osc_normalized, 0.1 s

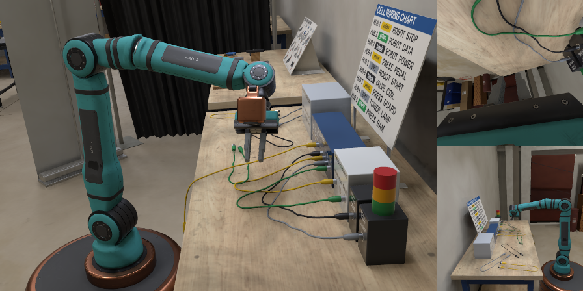R 600 -290 148, -8 -70 -71, 99 -11 0, 23. Base. Camera 674 -1350 608, -14 92 -37, 99 12 -8

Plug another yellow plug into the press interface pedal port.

[-0.001, 0.127, 0.032, -0.002, 0.001, 0.023, 0.57, 0.000, 0.000, 0.000]
